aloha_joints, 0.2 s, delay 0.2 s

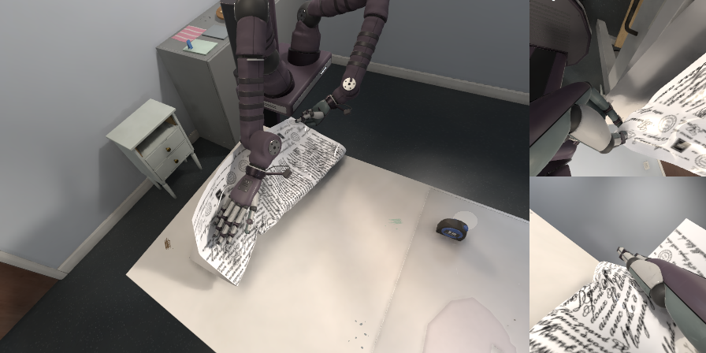R joints 24 19 -43 115 -139 29 160, 344 -779 1013, 1 -36 -93, 4 -93 36, 32, tips 62 118 83, 27 159 110, 4 171 116, -18 161 111, -41 133 100. L joints -17 64 28 105 35 37 71, 258 -292 976, -56 -82 14, 26 0 97, 0, tips 12 -34 140, 16 -42 141, 7 -38 65, -9 -36 58, -23 -35 52. Torso joints 594. Camera 664 -994 1754, -40 42 -81, 83 54 -13
[-0.290, 1.114, 0.493, 1.841, 0.608, 0.647, 1.233, 0.00, 0.012, -0.034, 0.140, 0.016, -0.042, 0.141, 0.007, -0.038, 0.065, -0.009, -0.036, 0.058, -0.023, -0.035, 0.052, 0.419, 0.336, -0.759, 2.015, -2.420, 0.500, 2.787, 0.28, 0.062, 0.118, 0.083, 0.027, 0.159, 0.110, 0.004, 0.171, 0.116, -0.018, 0.161, 0.111, -0.041, 0.133, 0.100, 0.594]

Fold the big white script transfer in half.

[-0.287, 1.121, 0.492, 1.850, 0.607, 0.629, 1.217, 0.00, 0.015, -0.044, 0.137, 0.017, -0.033, 0.137, 0.007, -0.038, 0.065, -0.009, -0.036, 0.058, -0.023, -0.035, 0.053, 0.529, 0.331, -0.659, 2.036, -2.473, 0.525, 2.817, 0.28, 0.061, 0.118, 0.083, 0.027, 0.159, 0.109, 0.004, 0.171, 0.116, -0.018, 0.161, 0.111, -0.042, 0.136, 0.096, 0.595]
